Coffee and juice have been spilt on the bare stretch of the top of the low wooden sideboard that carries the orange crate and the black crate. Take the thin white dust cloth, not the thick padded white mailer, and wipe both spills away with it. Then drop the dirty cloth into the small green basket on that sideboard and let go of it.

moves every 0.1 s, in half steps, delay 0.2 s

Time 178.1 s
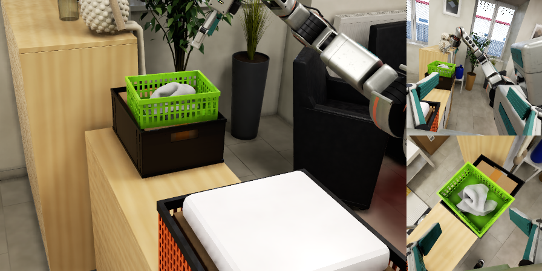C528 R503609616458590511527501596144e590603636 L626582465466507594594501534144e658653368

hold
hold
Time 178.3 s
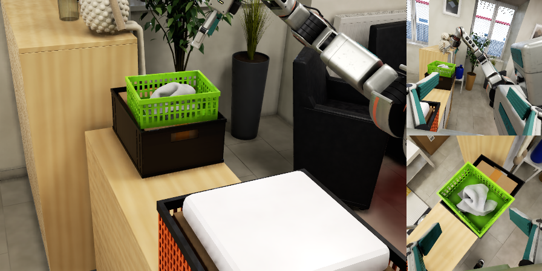C528 R503609616458590511527501596144e590603636 L626582465466507594594501534144e658653368

hold
hold
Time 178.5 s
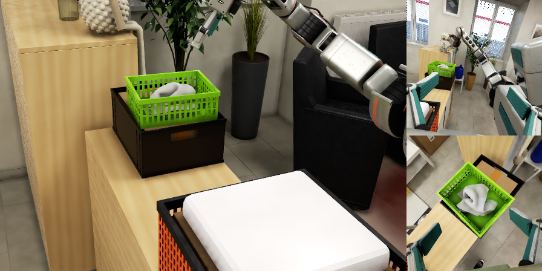C528 R503609616458590511527500596144e590603636 L626582465466507594594501534144e658653368

hold
hold
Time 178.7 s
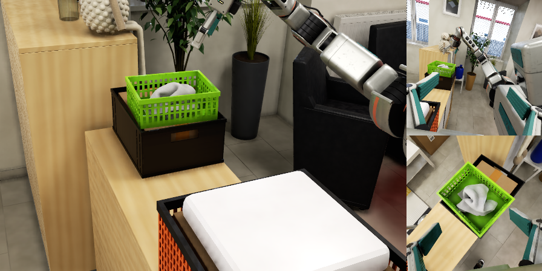C528 R503609616458590511527500596144e590603636 L626582465466507594594501534144e658653368

done
